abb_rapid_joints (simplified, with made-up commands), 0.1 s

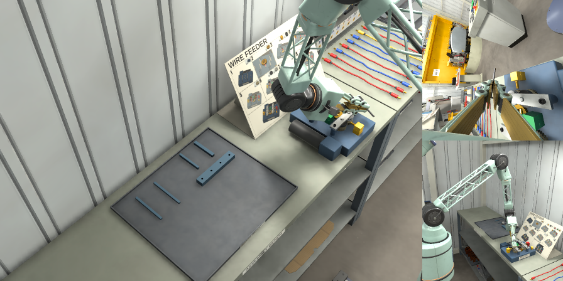R joints -1 53 117 -59 65 -102, 579 -249 909, -37 -79 -49, 19 46 -87, 4. Torso joints 146. Base. Camera 122 929 2099, 46 -46 -76, -73 -69 -3
MoveAbsJ [-1.4,52.9,116.7,-58.7,65.5,-101.8], v10, fine, tool0;
g_MoveTo 3.7;
Set_torso [146.4];
Set_base [0.0,0.0,0.0];

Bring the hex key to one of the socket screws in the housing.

MoveAbsJ [-0.3,53.7,112.3,-52.3,68.2,-103.5], v300, fine, tool0;
g_MoveTo 0.0;
Set_base [0.1,0.0,0.0];
